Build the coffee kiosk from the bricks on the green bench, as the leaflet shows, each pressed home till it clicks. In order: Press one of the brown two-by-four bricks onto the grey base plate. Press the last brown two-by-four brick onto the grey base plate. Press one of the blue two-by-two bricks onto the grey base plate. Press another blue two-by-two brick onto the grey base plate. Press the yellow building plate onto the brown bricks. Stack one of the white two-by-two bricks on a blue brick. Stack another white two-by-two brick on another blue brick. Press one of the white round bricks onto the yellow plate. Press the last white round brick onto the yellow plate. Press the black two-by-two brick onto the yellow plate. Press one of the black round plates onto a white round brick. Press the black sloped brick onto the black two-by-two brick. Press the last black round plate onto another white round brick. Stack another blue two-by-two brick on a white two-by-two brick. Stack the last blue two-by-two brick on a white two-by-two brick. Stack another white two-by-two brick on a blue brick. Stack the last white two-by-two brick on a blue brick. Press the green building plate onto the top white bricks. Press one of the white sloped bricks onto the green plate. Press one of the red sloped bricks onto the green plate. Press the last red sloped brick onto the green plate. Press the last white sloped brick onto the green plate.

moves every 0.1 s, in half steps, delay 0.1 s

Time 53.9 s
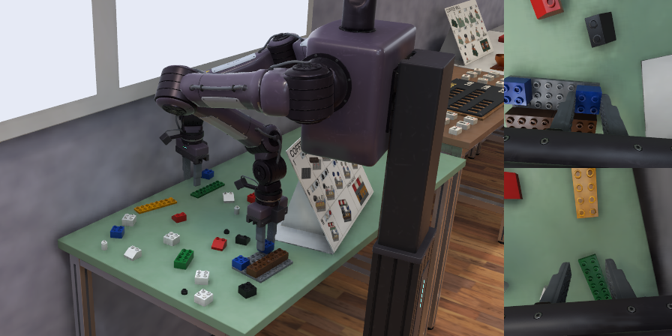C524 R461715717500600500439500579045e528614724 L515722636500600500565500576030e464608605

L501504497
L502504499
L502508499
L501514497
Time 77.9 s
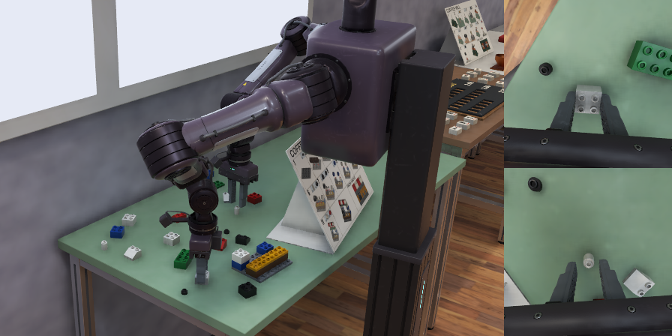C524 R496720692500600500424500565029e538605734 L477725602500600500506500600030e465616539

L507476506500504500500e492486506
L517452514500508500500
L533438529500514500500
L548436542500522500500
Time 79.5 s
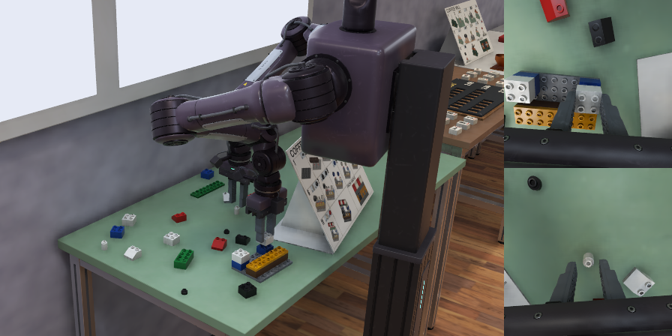C524 R496720692500600500424500565029e538605734 L515716636500600500565500576030e462622591

L501498497500500500500
hold
hold
hold
hold
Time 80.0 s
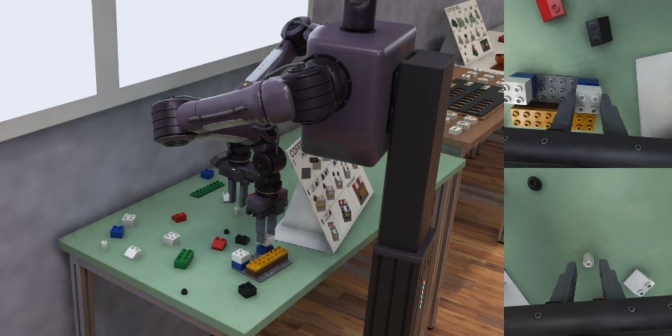C524 R496720692500600500424500565029e538605734 L515716636500600500565500576030e463622591

hold
L501500497
L500500496
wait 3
R501510497 L502502499
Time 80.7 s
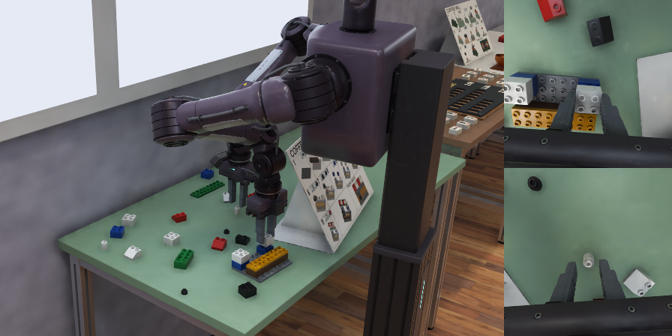C524 R496720692500600500424500565029e538605734 L515716636500600500565500576030e462622591

R501520497 L502506499
R501522497 L502506499
R501520497500500500471 L501504497
L501504497
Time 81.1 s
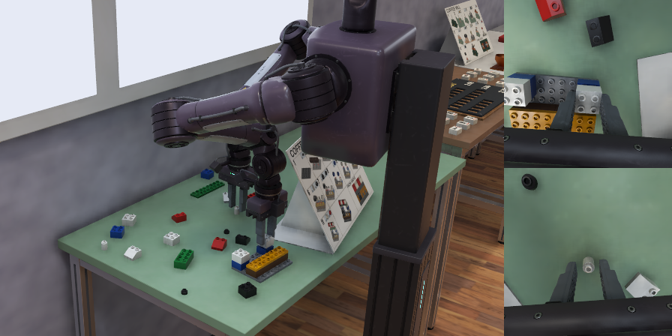C524 R496724692500600500424500565029e537607733 L515717636500600500565500576030e463622591

R502502499 L501504497
L501510497
L501516497
L501514497
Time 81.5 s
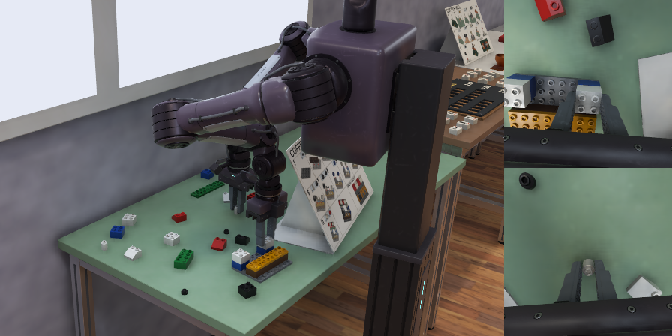C524 R496725692500600500424500565015e537608733 L515718636500600500565500576030e463623591

L501510497500500500500
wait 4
L501506497
L501500497500500500510
hold
hold
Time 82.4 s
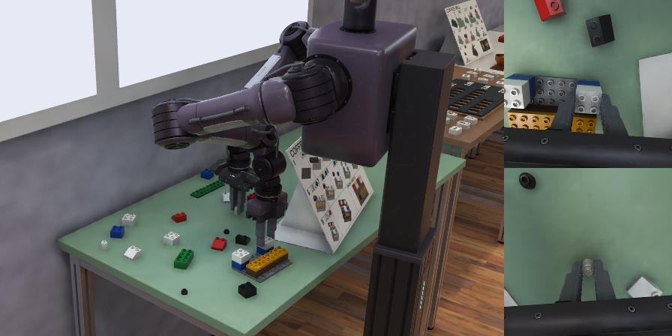C524 R496725692500600500424500565015e537608733 L515718636500600500565500576030e463623591

hold
hold
L502498499
L502496499
L502482499
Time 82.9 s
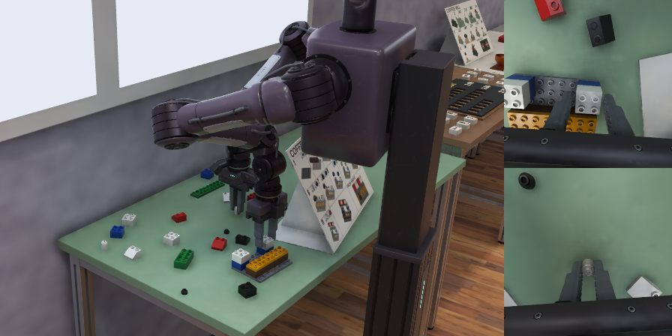C524 R496725692500600500424500565015e537608733 L515719636500600500565500576040e463623591

L497468499
L481466498500496500500e488460497
L461470496500492500488e481444487
L430478497500486500500e482452464
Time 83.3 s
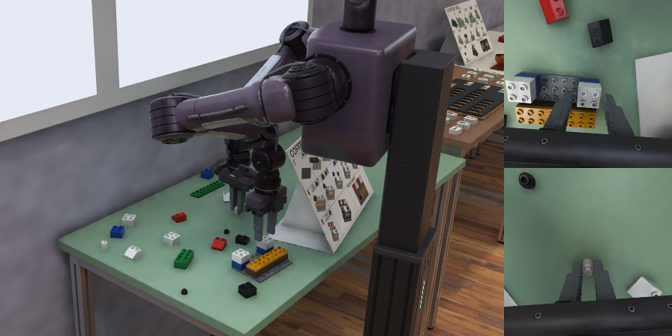C524 R496725692500600500424500565015e537608733 L513713636500600500564500577040e461618591

R501496497 L408486496500480500500
R499480494 L395492495500476500500
R497464484500498500500 L393498496500476500500
R495460456500494500500 L395502495500478500500
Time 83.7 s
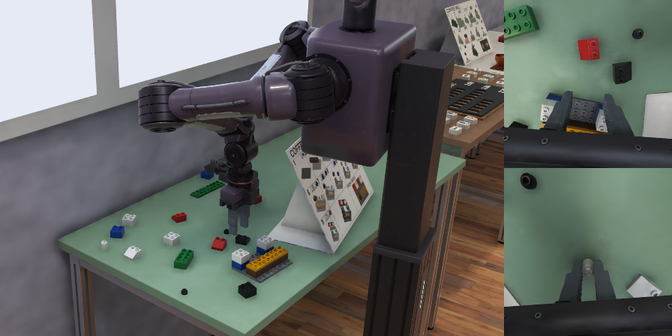C524 R496723692500600500424500565015e537607733 L494710636500600500553500585032e457610580

R496466429502492499500 L395506495501478502500
R498472409502490499500e450498457 L393508496501476502500
R500474399500490500500e446498450 L393508496500476500500
R505478395500490500500e446500444 L395510495500476500500
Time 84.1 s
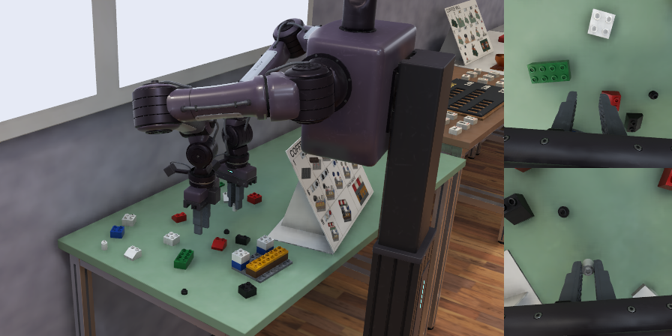C524 R494716678500600500420500561015e530605728 L471711636500600500537500593028e456608572

R513482398500488500500 L395512497501478502500
R519484397500488500500 L395512497501478502500
R523488397500490500500 L396512499501476502500
R527492400500490500500 L396514499500476500500e502506539
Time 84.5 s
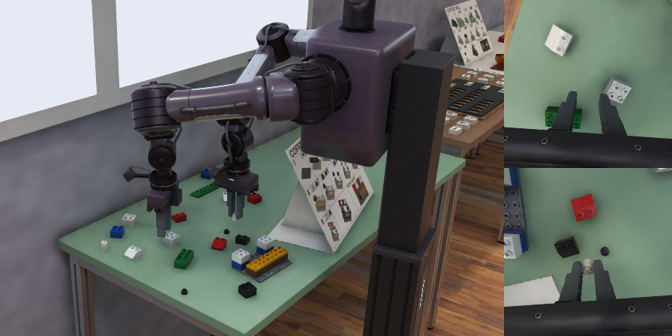C524 R496712655500600500416500554015e519607715 L447714636500600500520500598028e456608572

R531494404500488500500 L397514496500478500500
R543498406498488501500 L395512497499478503500
R555502413498488501500e478518429 L402512497499478503500
R571508428500490500500 L425510499501482502500
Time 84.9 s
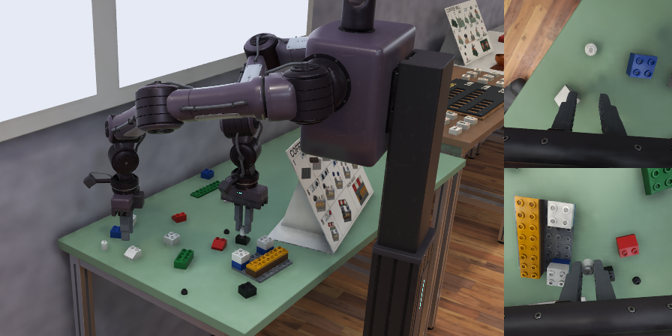C524 R502711633500600500411500546015e511611699 L423717635501600500503500600028e457611581

R578512445500490500500 L452508500501488502500
R568514460498492501500 L478504501
R547514478500494500500
R524510491
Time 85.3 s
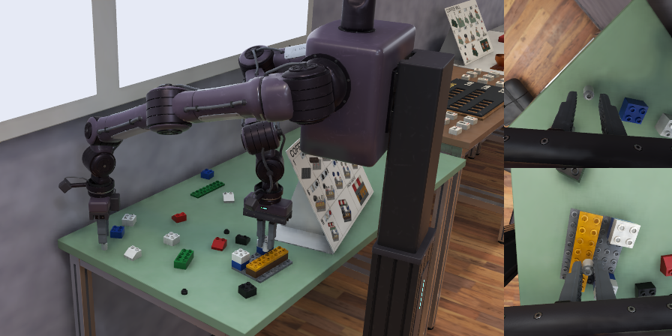C524 R516713620500600500408500539015e509616687 L411720636501600500493500600028e461615592

L504498498
R503500501
hold
hold
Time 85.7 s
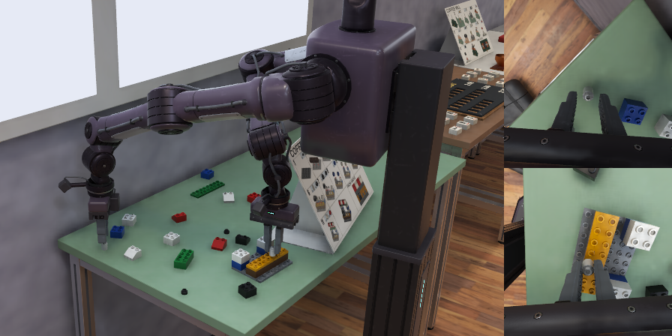C524 R519714618500600500408500538015e509618685 L410720636500600500493500600028e461615592

hold
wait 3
R502500504 L507496501
hold
hold
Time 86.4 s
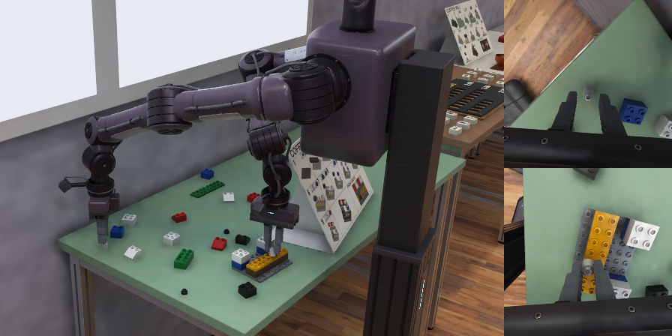C524 R519715619500600500408500538015e509618685 L411720636500600500493500600028e461615592

hold
R503502501
R503504501
R503506501
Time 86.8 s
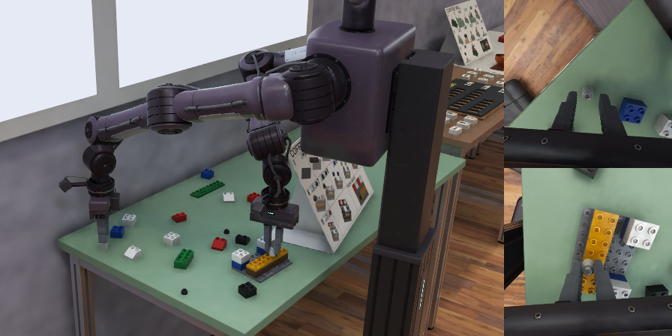C524 R519715619500600500408500538015e509618686 L411719636500600500493500600028e461615592

R503504501
R503504501
R503504501
R503508501
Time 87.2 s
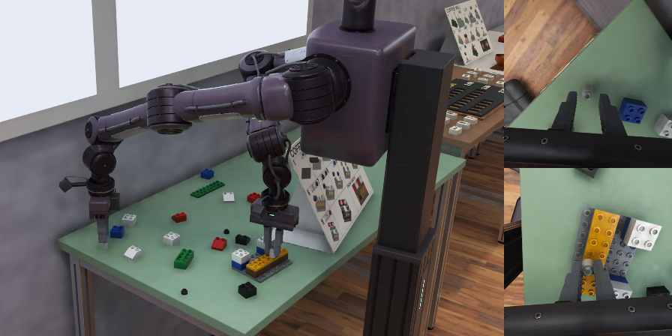C524 R519716619500600500408500538015e509619685 L411719636500600500493500600028e461615592

R503512501
R503508501
hold
hold
R503504501
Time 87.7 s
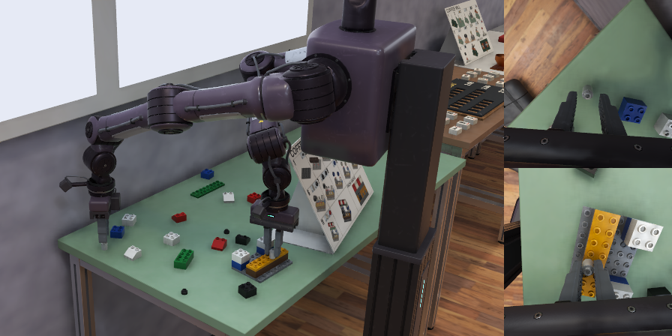C524 R519717619500600500408500538015e509619685 L411720636500600500493500600028e461615592

R503500501500500500510
hold
hold
hold
R503496501
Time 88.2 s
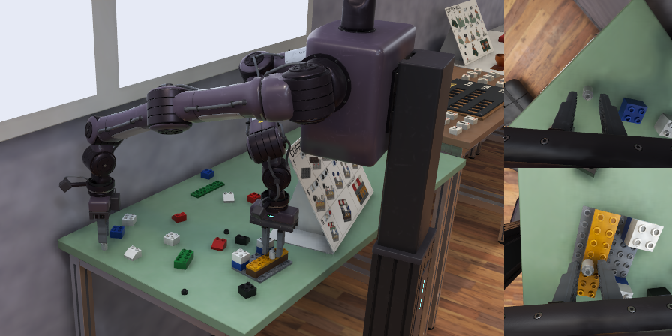C524 R519717619500600500408500538025e509619685 L411720636500600500493500600028e461615592

R503482501
R501468502
R493468510501492502500e492468512 L505498498
R481474520500480500520e495466522
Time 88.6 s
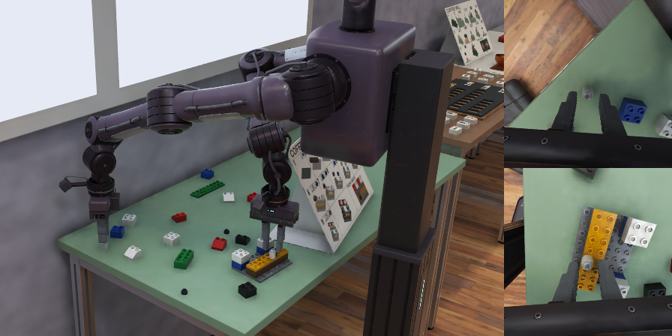C524 R519712619500600500407500538025e509618686 L411719636500600500493500600028e461615592

R460482538500462500500e500464539
R444488556500448500500e504456553
R439496568500440500500
R439500574500436500500
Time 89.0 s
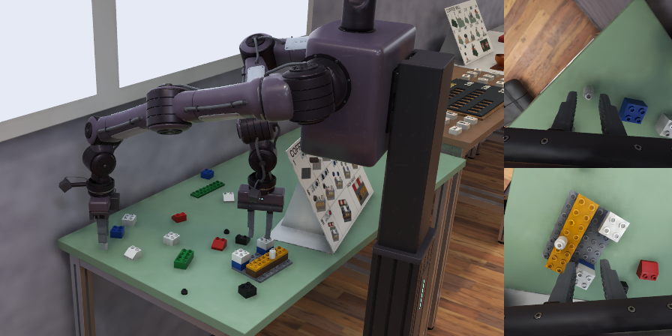C524 R509709629500600500400500507038e509609693 L411720636500600500493500600028e461615591

R446504580498434501500
R454506587498434501500
R470508593501434502500e521460552
R482510596501434502500
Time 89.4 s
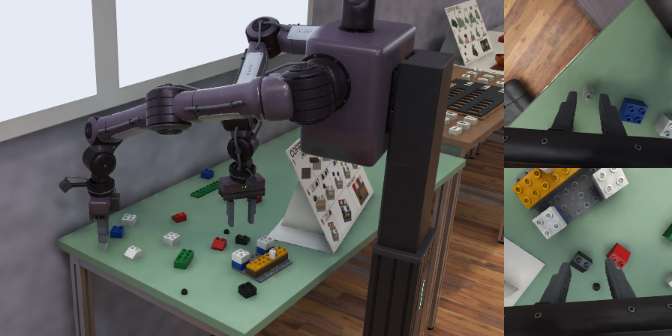C524 R498710648500600500409500458045e512600705 L411720636500600500493500600028e460615591

R494510597500434500500e540490568
R503510598500436500500e552512580
R511512596500438500500e563524579 Le505504511
R511510587500442500500e562524568
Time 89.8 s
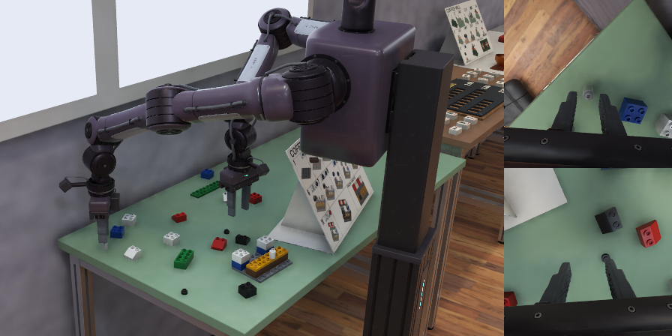C524 R497713669500600500440500420045e521597719 L411720636500600500493500600028e460615591

R512508565500456500500e548516548
R507504539501472502500e530510526
R505502515501486502500e512510508
hold
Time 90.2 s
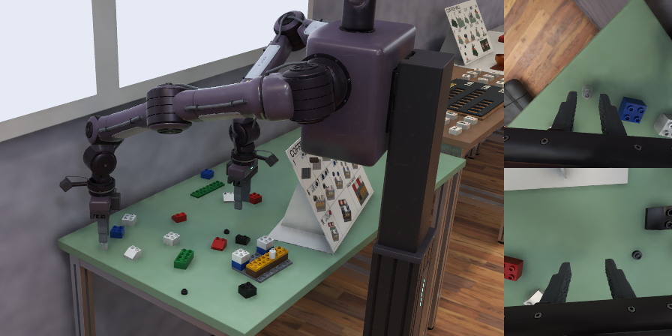C524 R499715682500600500465500406045e533601730 L411719636500600500493500600028e460615591

hold
R500498500500500500500
hold
hold
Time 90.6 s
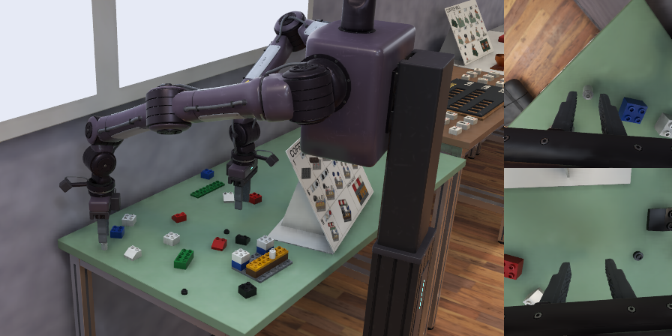C524 R499715682500600500466500406045e533601731 L411720636500600500493500600028e460615591

hold
hold
R501498497
R500498496
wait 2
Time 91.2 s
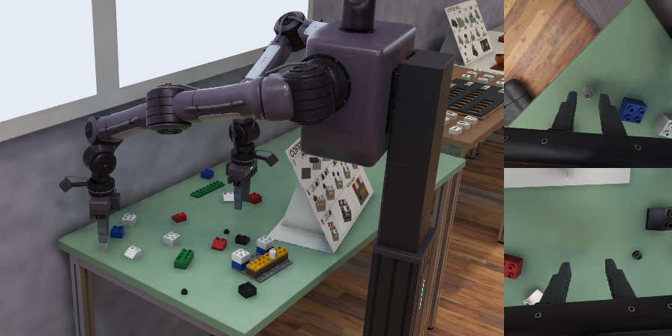C524 R499715681500600500466500406045e533601731 L411720636500600500493500600028e460615591

hold
L503508497
L503518497
L505522498
L504518498
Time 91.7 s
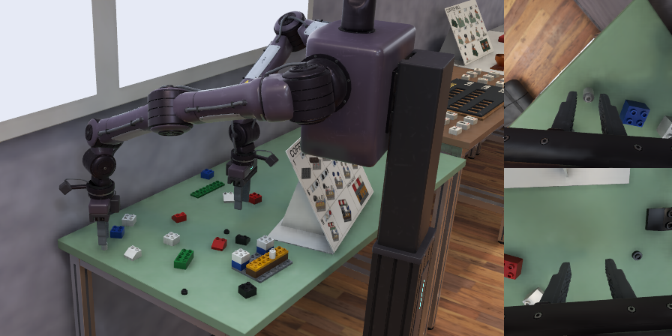C524 R499715681500600500466500406045e533601731 L411722636500600500493500600028e461616592

L504510498
hold
hold
L505496498500498500471
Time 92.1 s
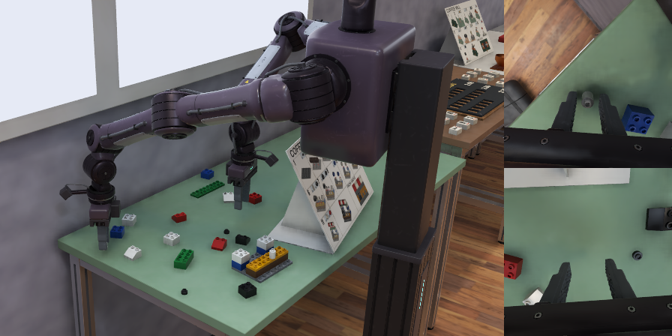C524 R499715681500600500466500406045e533601731 L411725636500600500493500600028e463619595

hold
hold
hold
hold
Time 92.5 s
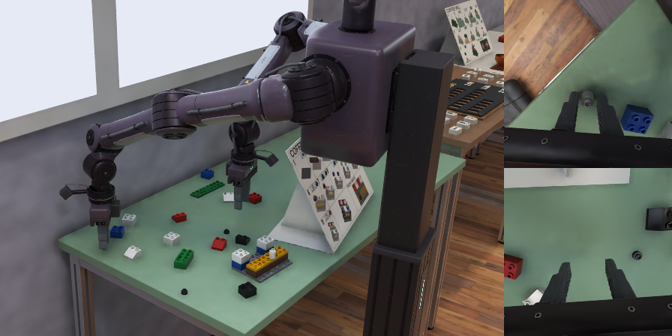C524 R499715681500600500466500406045e533601731 L411725636500600500492500600016e463619595

hold
L505494496
L509478496
L520464495
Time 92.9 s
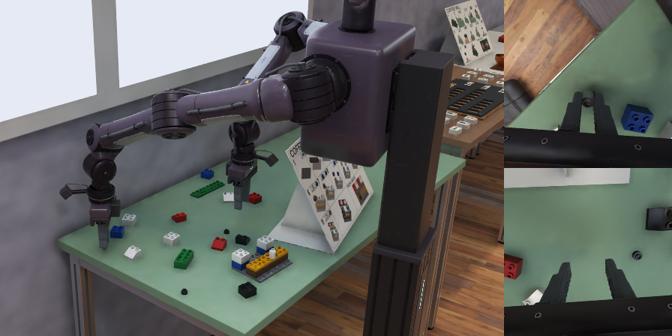C524 R499715681500600500465500406045e533601731 L411724636500600500492500600014e462619594

L548460494500498500500
L575462492500496500500
L594464490500494500500
L606470491499494498500
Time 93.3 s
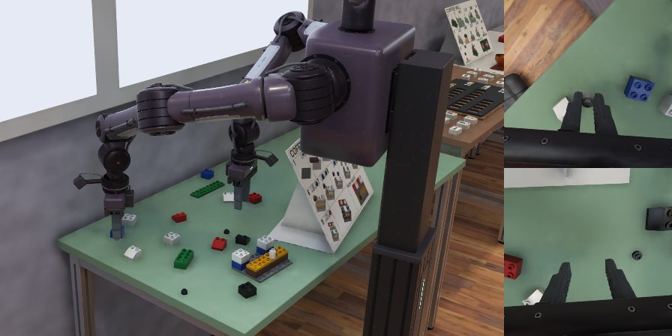C524 R499715681500600500466500406045e533601731 L422716635499600500490500600014e457612580

L609474492499494498500e498486452
L609476494499494498500
L609480492499494498500
L609482492499494498500
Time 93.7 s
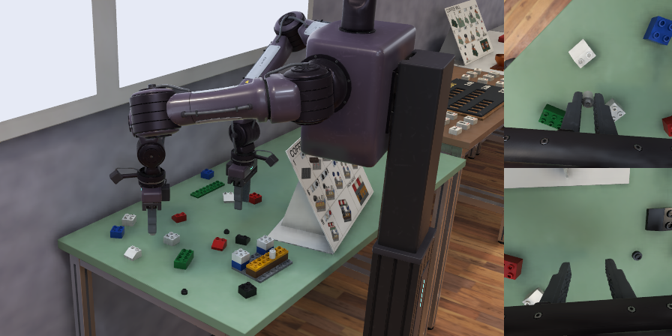C524 R499715681500600500465500406045e533601731 L446710632500600500485500599014e456609568

L609484492500494500500
L608486490500494500500
L609486492499494498500e501508502
L607488493499494498500e499504512
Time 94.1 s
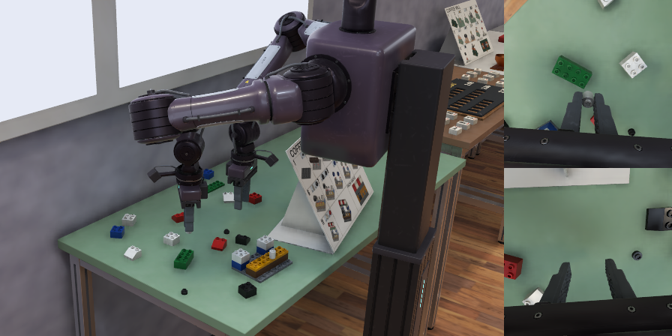C524 R499715681500600500465500406045e533601731 L469707630499600500481500598014e457610563

L607492493500494500500e497498528
L609494492500496500500e494486545
L607496493500494500500e497498552
L607500493499494498500e500502562
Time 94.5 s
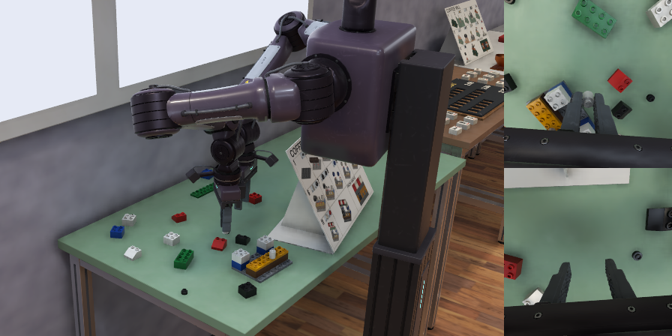C524 R499715681500600500466500406045e533601731 L492705628499600500477500597014e457609569

L608506490499494498500e505506574
L604512492500494500500e513524577
L598520493500494500500e520526583
L584526492e523520580
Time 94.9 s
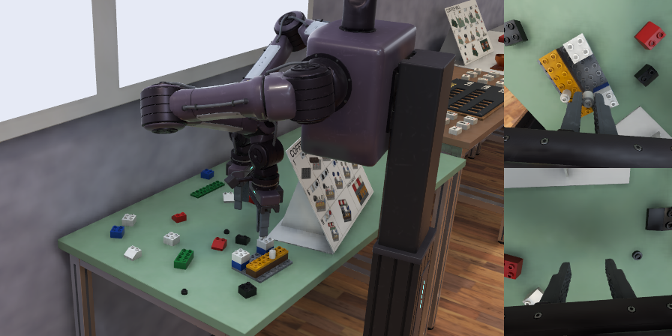C524 R499715681500600500466500406045e533601731 L515707626500600500472500596014e458612584

L555532495500496500500e518522549
L523534498e509522516
L507520497
L501506497
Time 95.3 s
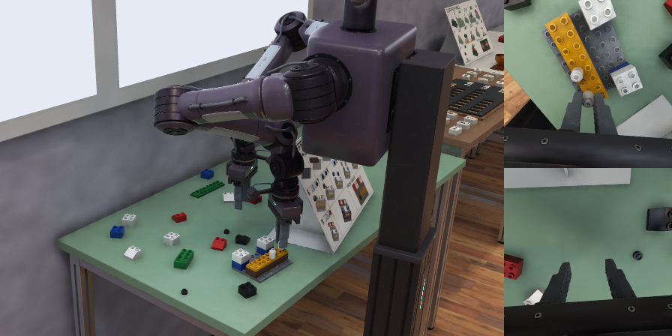C524 R499715681500600500466500406045e533601731 L525714625500600500470500595014e463617597

hold
hold
hold
hold
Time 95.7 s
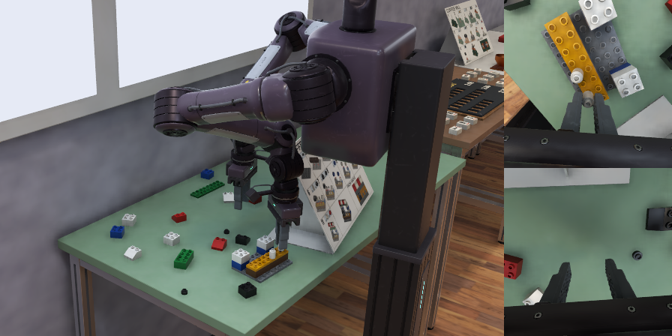C524 R499715681500600500466500406045e533601731 L525714625500600500470500595014e463618597

hold
L499500498
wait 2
L500498500
hold
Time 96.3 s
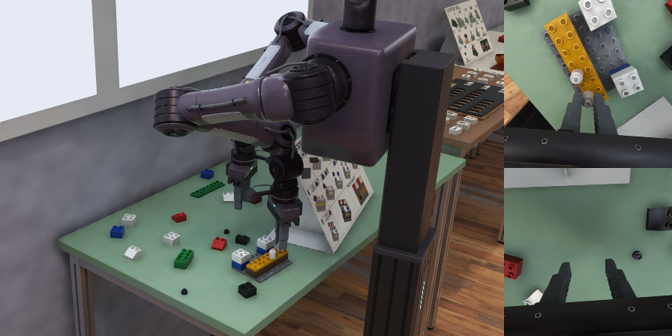C524 R499715681500600500465500406045e533601731 L524714625500600500470500595014e463618596

L502500499
L501502497
L501504497
L501506497
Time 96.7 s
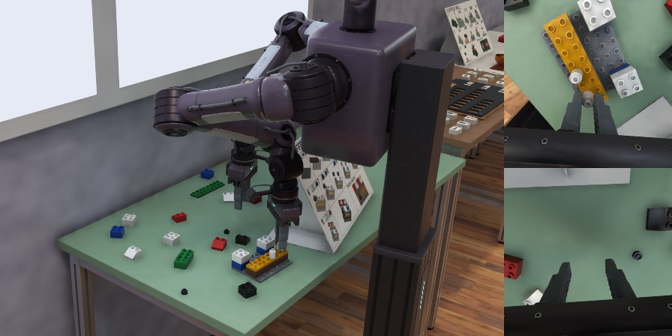C524 R499715681500600500465500406045e533601731 L524715625500600500470500595014e463618596

hold
L501504497
L502504499
L502508499
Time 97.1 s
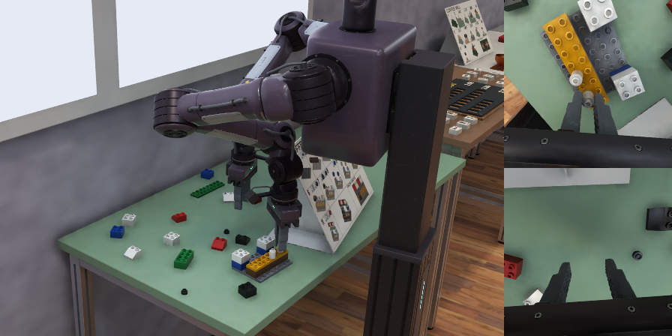C524 R499715681500600500466500406045e533601731 L524716625500600500470500595014e463618596

L502510499
L502508499
hold
hold
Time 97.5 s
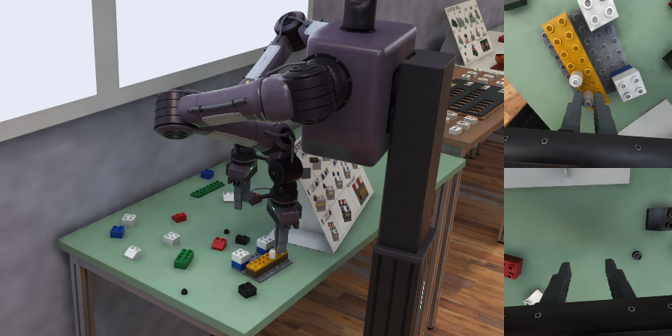C524 R499715681500600500466500406045e533601731 L524717625500600500470500595014e463619596

L502502499
L502500499500500500510
hold
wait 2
R501500497500500500484 L501496497
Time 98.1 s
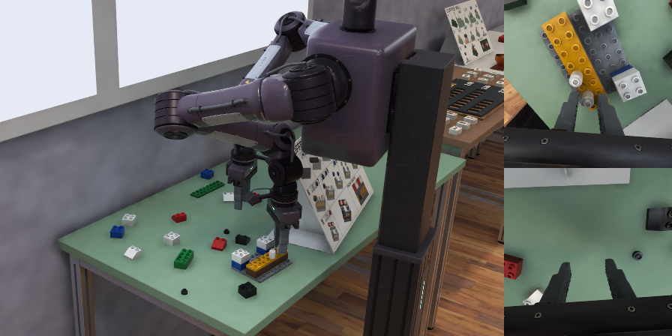C524 R499715681500600500466500406045e533601731 L524717625500600500470500595024e463619596

R498504490 L500480496
R492506477 L496466491500498500520
R483510457 L488464475500494500500
R473512442 L477472455500488500500
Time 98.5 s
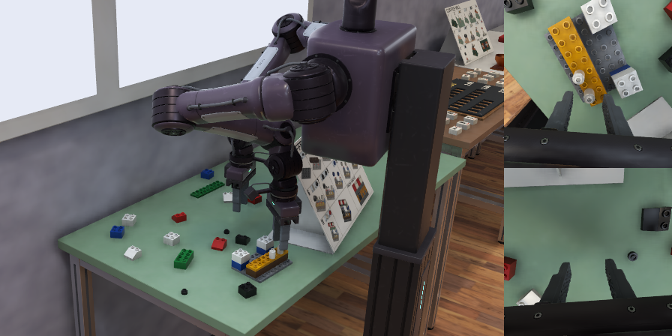C524 R497716678500600500465500406045e531602729 L524712624500600500469500595044e462617595

R470512435 L466488436502482499500
R471512436 L459502420502478499500e481474386
R479510450 L456514413500478500500e493490356
R489506470 L455524415500478500500e515504330
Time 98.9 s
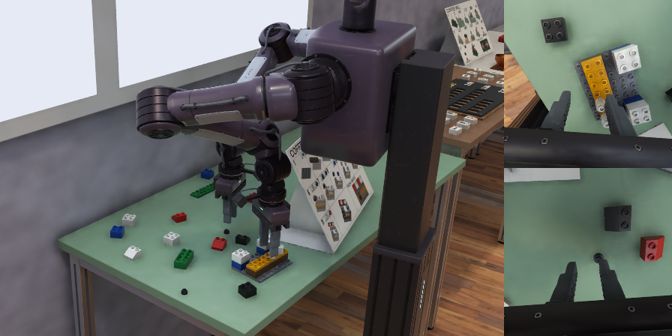C524 R491719665500600500466500406029e522607719 L515710609500600500456500590044e457612577

R497502488 L459530420500478500500e542514322
L466532430500480500500e561516340
L474532448498486501500e554514387
L483526468499492503500e539510436
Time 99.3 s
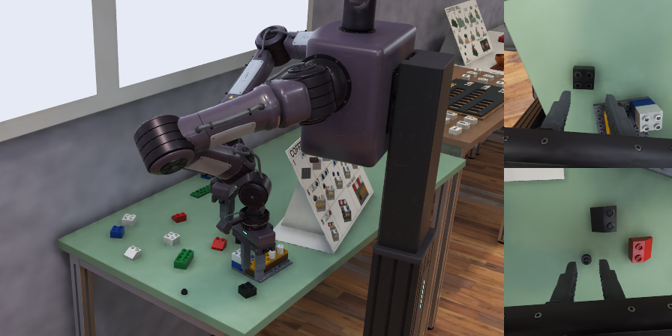C524 R489720662500600500465500406029e520608716 L506717593501600500442500582044e464614541

L492514486e521504469
L498504496500498500500
hold
hold
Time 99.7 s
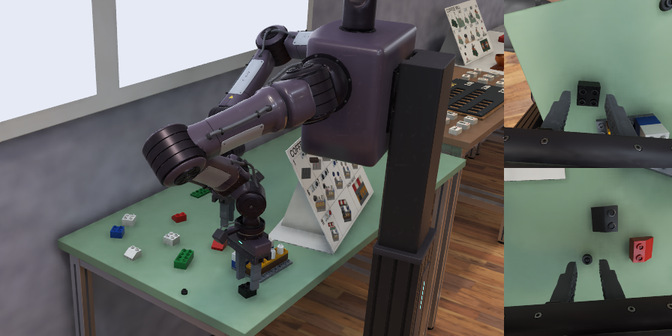C524 R489720662500600500466500406029e520608716 L504720590500600500440500580044e469615531

L503498501
hold
L503498503
R502498504 L504498505
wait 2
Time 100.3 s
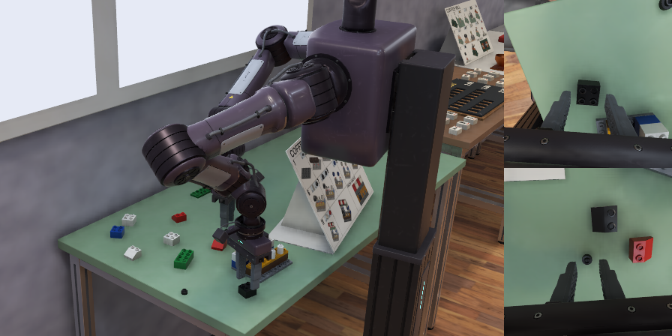C524 R489720663500600500466500406029e520608716 L504720590500600500440500580044e469616532

R503500501
hold
L503506501
L502516499
L502522499
